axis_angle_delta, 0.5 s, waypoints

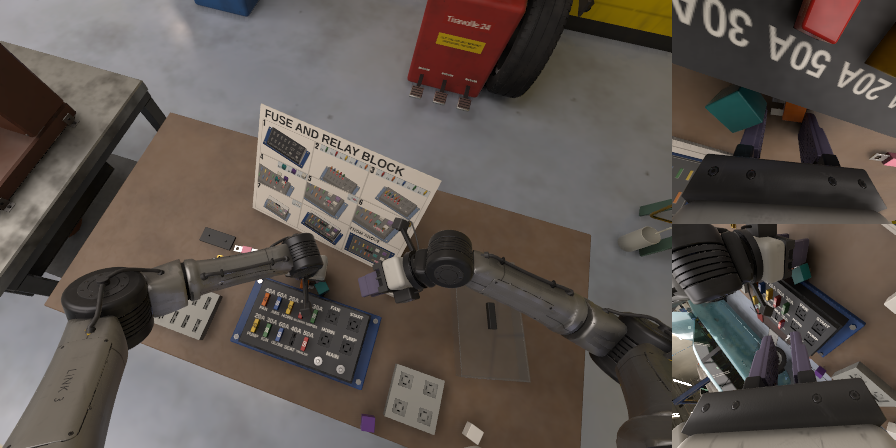R 314 -100 1023, 0 71 -70, -1 -70 -71, 19. L 403 23 853, 0 0 -100, 33 94 0, 41. Base. Head -11 69. Camera 215 -11 1660, 36 -7 -93, -20 -98 0

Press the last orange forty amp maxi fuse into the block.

right position: 0.0 0.0 0.0; rotation: -0.94 0.17 0.28 0.5
left position: 0.0 0.0 0.0; rotation: -0.96 0.26 0.11 0.2; gripper: 0.1
base: 0.0 0.0 0.0
head: -0.1 0.0
